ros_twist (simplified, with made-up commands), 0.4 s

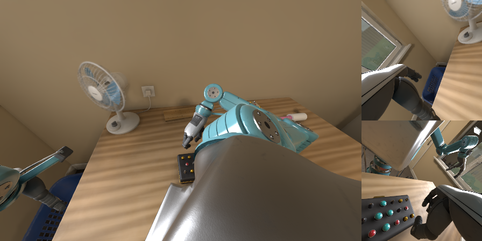R 198 -389 142, 2 6 -100, 41 91 6, 17, tips 17 25 107, 17 69 107, 7 43 74. L 471 -43 225, 0 0 -100, -100 0 0, 96, tips 15 12 123, 21 -106 124, 4 -106 125. Base. Head -68 42. Camera 123 -78 562, 28 -69 -67, -93 -38 0

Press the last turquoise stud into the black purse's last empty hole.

finished: true
